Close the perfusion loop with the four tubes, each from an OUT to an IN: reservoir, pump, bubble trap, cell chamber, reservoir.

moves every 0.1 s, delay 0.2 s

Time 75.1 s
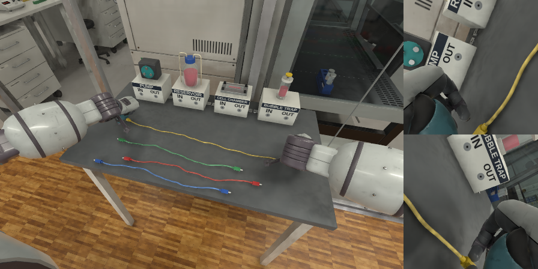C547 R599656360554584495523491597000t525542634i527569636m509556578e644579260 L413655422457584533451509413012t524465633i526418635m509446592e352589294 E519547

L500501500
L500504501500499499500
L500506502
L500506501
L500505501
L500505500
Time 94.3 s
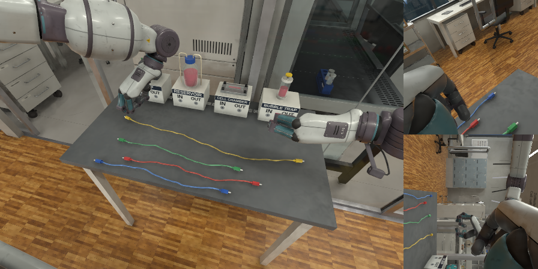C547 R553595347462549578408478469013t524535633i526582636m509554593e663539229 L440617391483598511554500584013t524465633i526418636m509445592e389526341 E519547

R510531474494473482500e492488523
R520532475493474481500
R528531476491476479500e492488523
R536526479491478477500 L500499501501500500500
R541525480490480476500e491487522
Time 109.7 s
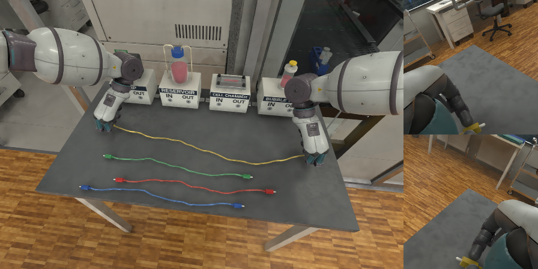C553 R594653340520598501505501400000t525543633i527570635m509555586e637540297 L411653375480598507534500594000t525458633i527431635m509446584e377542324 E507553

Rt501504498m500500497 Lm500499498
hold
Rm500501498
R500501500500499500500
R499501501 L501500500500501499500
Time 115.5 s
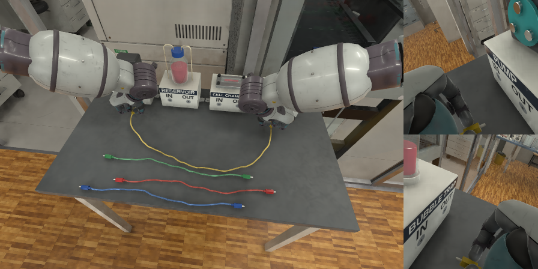C553 R568651373503597523599500490000t525543633i527570636m509556579e617535313 L430649389503598518599499486000t525458633i528431636m509445578e376536323 E507553

R501500506 L501500506499500501500
R500499508 L501501508499500501500
R501499510 L502501511
R501499512 L502500512499500500500
R501499512499499500500 L502500513498499500500
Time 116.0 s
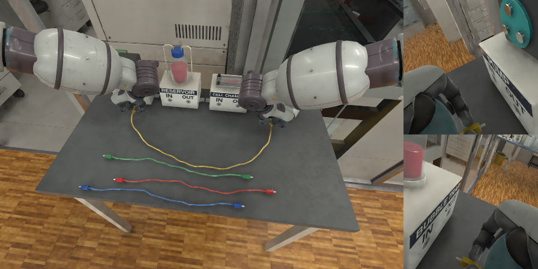C553 R568650375503598522599500490000t525543633i527570636m509556579e616535314 L431649392502599516599500486000t525458633i528431636m509445578e377536325 E507553

R501499513 L502500513
R502499513 L502500514498499501500
R502499512499500500500 L503500513
R502499511 L503500511
R502499509 L501500509499500500500
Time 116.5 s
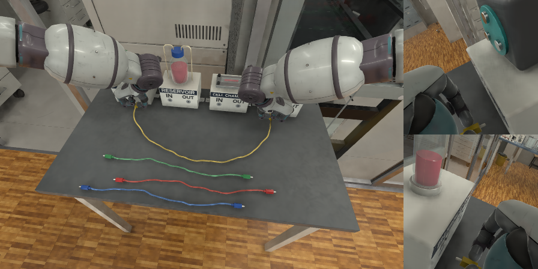C553 R569650382503598521600499490000t525543633i527570636m509556579e614535315 L432649398501599513599500488000t525458633i528431636m509445578e382537328 E507553

R501499507 L500500507
R500499505 L500500505
R500500503 L501501503
hold
hold
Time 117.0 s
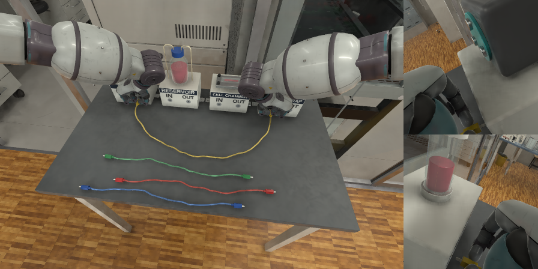C553 R570649385503598520600499490000t525543633i527570636m509556579e613536316 L432649402501599512599500488000t525458633i528431636m509445578e385537329 E507553

hold
hold
R500500501500499501500
R500501502
R501500502
R500500502
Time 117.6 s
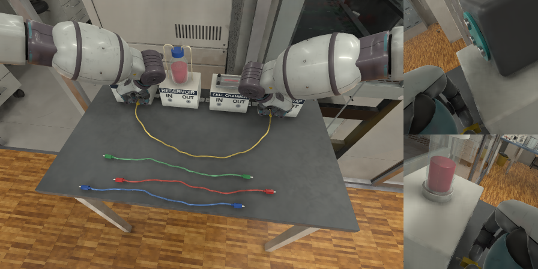C553 R570649386502598520600500491000t525543633i527570636m509556579e613536316 L433650402501599512599500488000t525458633i528431636m509445578e385537330 E507553

hold
R500500501
R500500501
R501500501
R500501501
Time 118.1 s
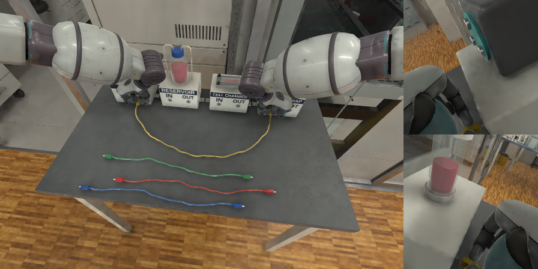C553 R570649387502598520600500491000t525543633i527570636m509556579e613536316 L432650402501599512599500488000t525458633i528431636m509445578e385537330 E507553

R500501501
R500500501
R500499501
R500499502
R500500502
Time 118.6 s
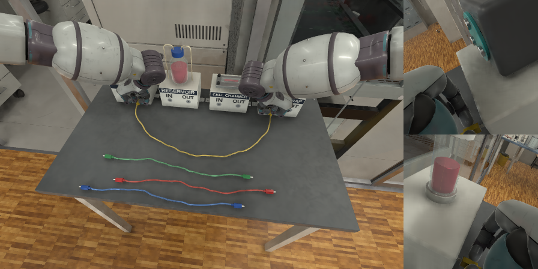C553 R570650387502598520600500491000t525543633i527570636m509556579e613536316 L432650402501599512599500488000t525458633i528431636m509445578e385537330 E507553

hold
R500500502
Rt501507498i501494497
R500500500t501508497i502492496
Rt501508496
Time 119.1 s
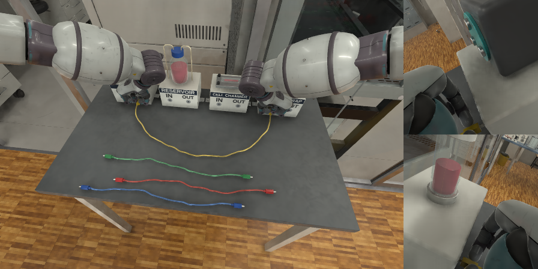C553 R570650388502598520600500491000t525543633i527570636m509556579e613536316 L432650402501599512599500488000t525458633i528431636m509445578e385537330 E507553

hold
hold
hold
hold
Rt501509496i501491495
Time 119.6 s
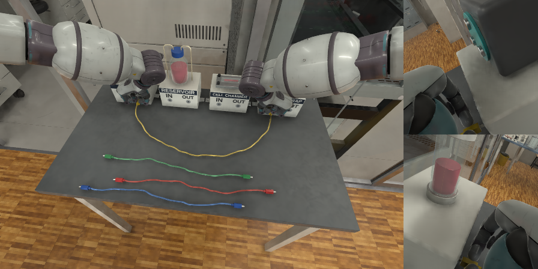C553 R570650387502598520600500491000t525543633i528570636m509556579e613536316 L432650402501599512599500488000t525458633i528431636m509445578e385537330 E507553

Ri501490494
R500501501i501491495
Rt501505497i501494496m500500499
Rt501504498i501495497
Rt501505498i501494497
R500500502t501507497i501493496
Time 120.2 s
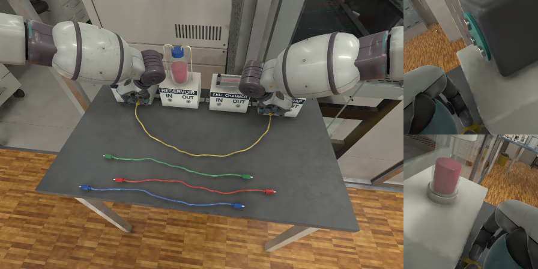C553 R570650388502598520600500491000t525543633i528570636m509556579e613536316 L432650402501599512599500488000t525458633i528431636m509445578e385537330 E507553

Ri501492496
R500500502t501509496i501491495m500500501
R500500503
hold
R500501503
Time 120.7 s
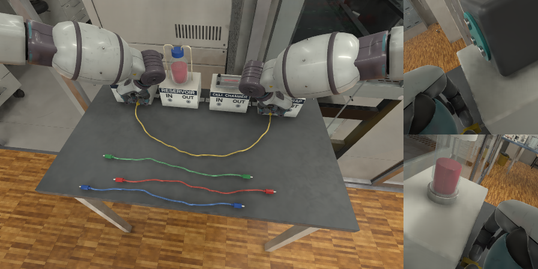C553 R570650388502598520600500491000t525543633i527570636m509556578e613536316 L432650402501599512599500488000t525458633i528431636m509445578e385537330 E507553

R500501503
hold
R500500504
hold
R500500504
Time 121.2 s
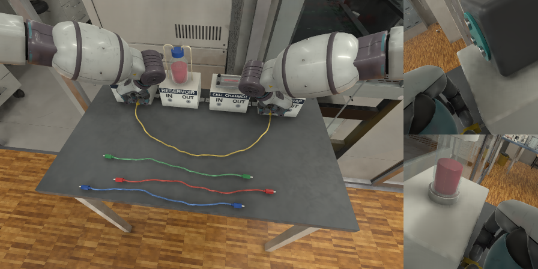C553 R570650388502598520600500491000t525543633i527570636m509556579e612537316 L432650403501599512599500488000t525458633i528431636m509445578e385537330 E507553

hold
R500501501
hold
hold
hold
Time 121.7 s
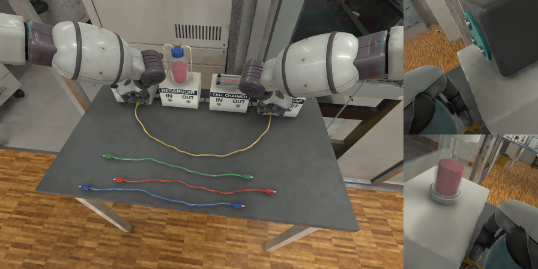C553 R570650389502598520600500491000t524543633i527570636m509556579e612537316 L432650403501599512599500488000t525458633i528431636m509445578e385537330 E507553

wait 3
R500500501
R500500501499500499500
R500500502
hold
hold
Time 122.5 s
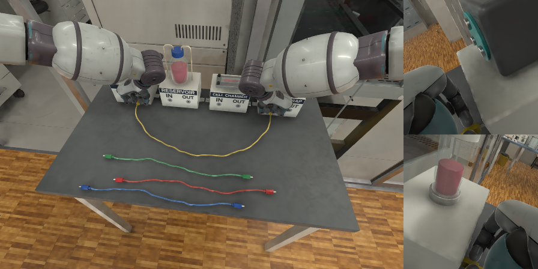C553 R570650389502598520600500491000t524543633i527570636m509556579e612537316 L432650402501599512599500488000t525458633i528431636m509445578e385537330 E507553

R501500503
hold
Rt503510495
hold
R500501504
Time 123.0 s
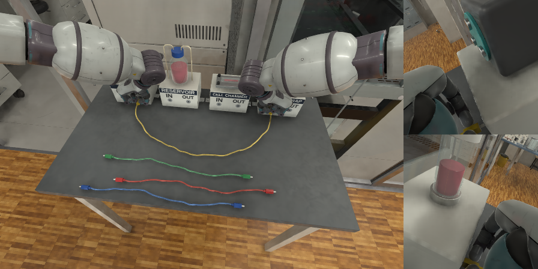C553 R570650389502598520600499491000t524543633i527570636m509556579e612537317 L432650403501599512599500488000t525458633i528431636m509445578e385537330 E507553

hold
R500500504
hold
R501500504
hold
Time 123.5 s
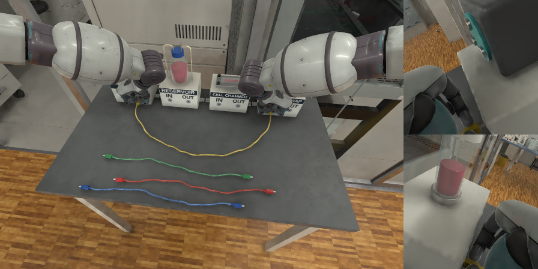C553 R570650389502598520600499491000t524543633i527570636m509556579e612537317 L432649403501599512599500488000t525458633i528431636m509445578e385537330 E507553

R501500505
hold
R500500504
hold
hold
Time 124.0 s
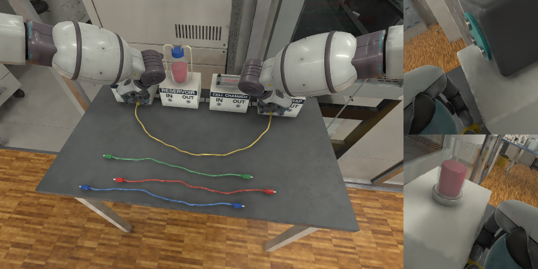C553 R570650390502598520600499491000t524543633i527570636m509556579e611537317 L432650403501599512599500488000t525458633i528431636m509445578e385537330 E507553

R500500503
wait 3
R500500501
R500500500
hold
R500500499
R500500498
Rt503508496i501492496
R500500498t503505498i501495498m500500499
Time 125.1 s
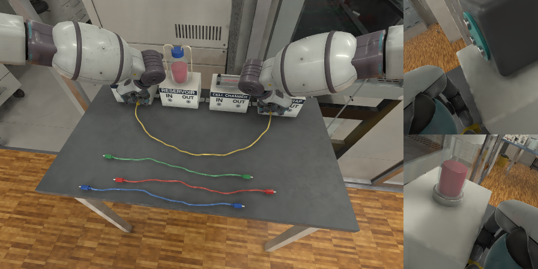C553 R570650390502598520600499491000t524543633i527570636m509556579e611537316 L432650402501599512599500488000t525458633i528431636m509445578e385537330 E507553

Rt502504498i501496498
R500500498t501505498
hold
hold
Rt501506497i501495497m500500501
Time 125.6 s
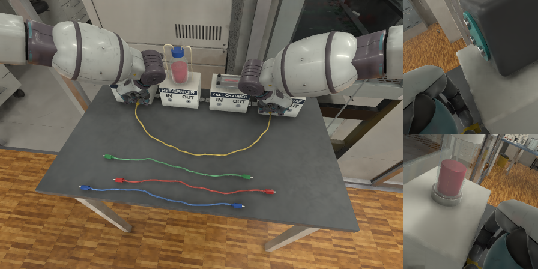C553 R570650389502598520600499491000t526543633i527569636m509556578e612537316 L432650402501599512599500488000t525458633i528431636m509445578e385537330 E507553

Rt501507497i501494497
Rt501508496i501493496 Lt501495497i500504498
Rt500509496i501492496
Rt501510495i502491495
Ri502491495
hold
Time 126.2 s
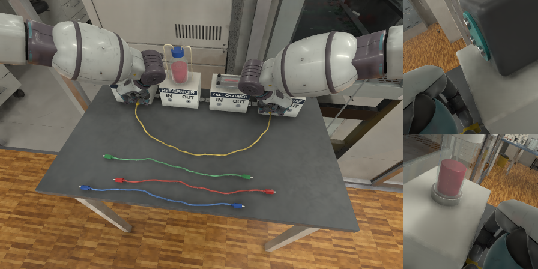C553 R570650389502598520600499491000t526543633i527569636m509556579e612537316 L432650402501599512599500488000t525458633i527431636m509445578e385537329 E507553

Rt500505498i500495498
R500500500t499500500i499500500
Rt500499500i500501500
R500500500t500499500
Rt500499500i500501500
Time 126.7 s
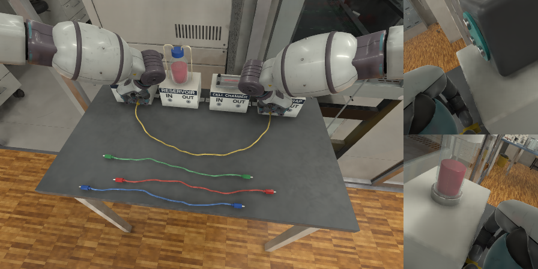C553 R570650389502598520600499491000t526543634i527569636m509556579e612537316 L432650402501599512599500488000t525458633i527431636m509445578e385537329 E507553

Rt500498500i500502500
R500500501t500494500i499505500m500500501
Rt499495500i499507500m500499506
Rt499498500m500498509
Rt499501500m500498509
Rt499500500i499503500m500500507
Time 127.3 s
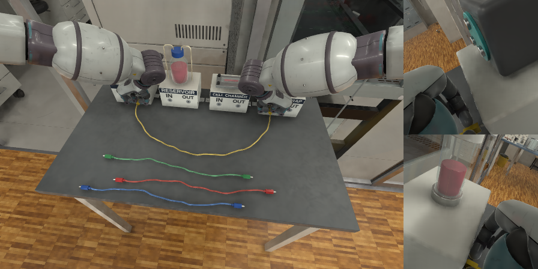C553 R570650389502598520600499491008t526537634i527575636m509555581e612537316 L432650402501599512599500488000t525458633i527431636m509445578e385537330 E507553

Rt499497500i499504500m500501505
hold
hold
Ri500501499
Ri500500499
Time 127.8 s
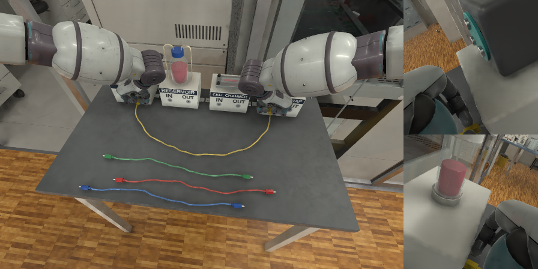C553 R570650389502598520600499491012t524535634i526581636m509554592e612537316 L432650402501599512599500488000t525458633i527431636m509445578e385537330 E507553

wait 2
L500500500500500499500
hold
L500500500501500497500
L500500500501501495500
L499500500501501494500
L498499500501501494500
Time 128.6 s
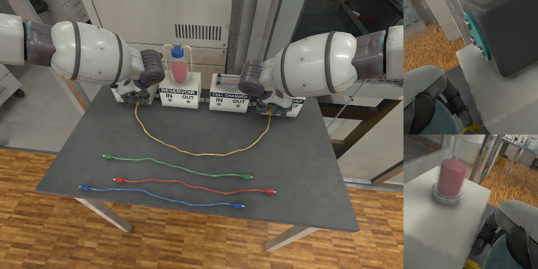C553 R570650389502598520600499491014t524534634i526582635m509555592e612537316 L433650402503599512599498488000t525458633i527431636m509445578e384537329 E507553

L499499501502501494500
L499499501502501494500
hold
L499501500500500497500
hold
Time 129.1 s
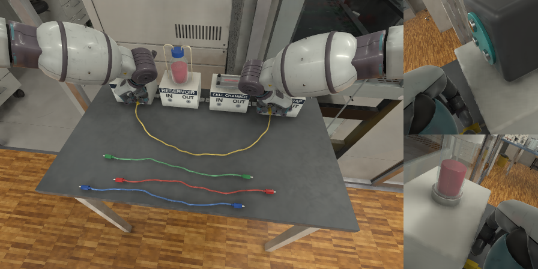C553 R570650389502598520600499491014t524534634i526582635m509555592e612537316 L433649403513598515598489486000t525458633i527431636m509445578e378538325 E507553

hold
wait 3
L499500501
L499500502
L500500502
hold
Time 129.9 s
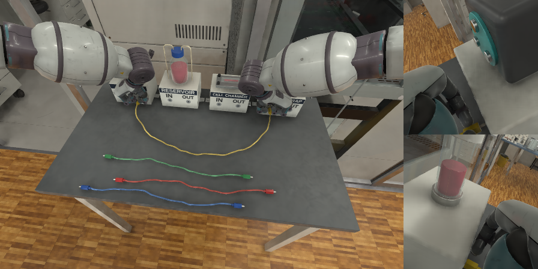C553 R570650389502598520600499491014t524534634i526582635m509555592e612537316 L432650403516598515598486486000t525458633i527431636m509445578e377538324 E507553

L500500501
hold
L500499502
hold
Lt500496498
L500500501
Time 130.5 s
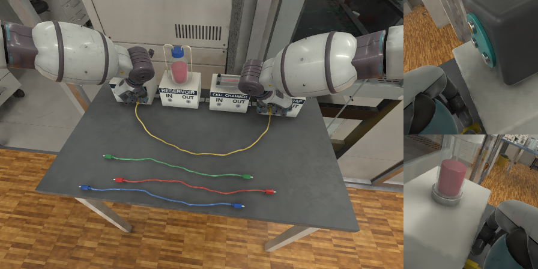C553 R570650389502598520600499491014t524534634i526582635m509555592e612537316 L432650404516598515598486486000t525458633i527431636m509445578e377538325 E507553

hold
L500500501
L501500502
hold
hold
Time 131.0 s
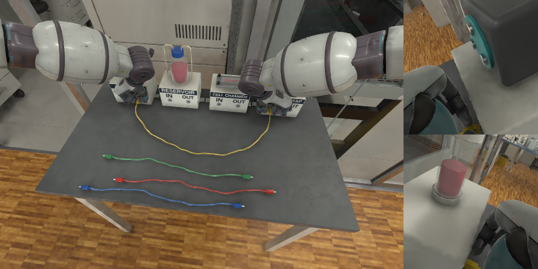C553 R570650389502598520600499491014t524534634i526582635m509555592e612537316 L432649404516598515598486486000t525458633i527431636m509445578e377538325 E507553

R500500500 L500500502t500495498i501505497
hold
L500500502t501494498
L501500502t501493497i501507496
Lt502492497
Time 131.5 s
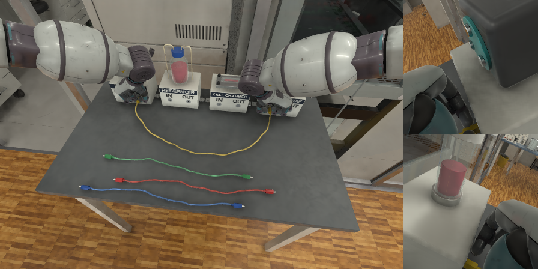C553 R570650389502598520600499491014t524534634i526582635m509555592e612537317 L433649405516598515598486486000t524458633i527431636m509445578e378538325 E507553

L500500500t502491496i502508495
hold
hold
hold
hold
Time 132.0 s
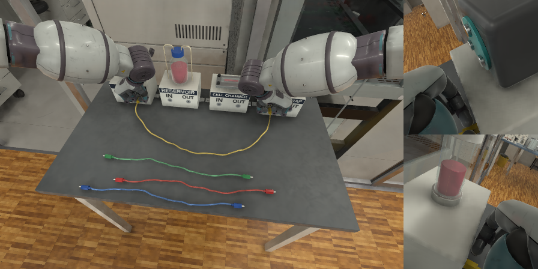C553 R570650389502598520600499491014t524534634i526582635m509555592e612537316 L433649405516598515598486486000t524457633i528431636m509445578e378538325 E507553

hold
L500500500501501500500i501509495
L500500501
Li501508496
L500500502t501493497i501507497
Lt502492497i502508496
